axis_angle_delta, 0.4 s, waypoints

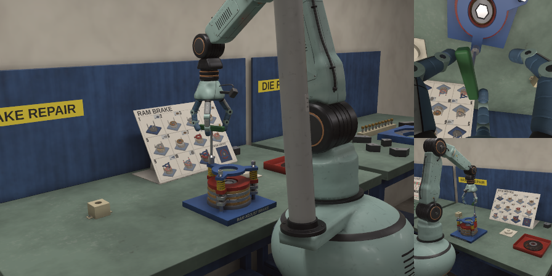R 388 -47 247, 0 1 -100, 44 90 1, 80, tips 0 -48 147, 42 24 147, -41 24 147. Base. Camera -452 895 491, 66 -72 -21, -74 -67 -3

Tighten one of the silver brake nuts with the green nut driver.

position: 1.4 0.3 0.0; rotation: 0.00 0.01 -1.00 39.2; gripper: 3.6; thumb: 0.0 2.1 -0.4; index: -2.6 -1.6 -0.7; middle: 2.6 -1.6 -0.7
base: -0.1 0.0 0.0
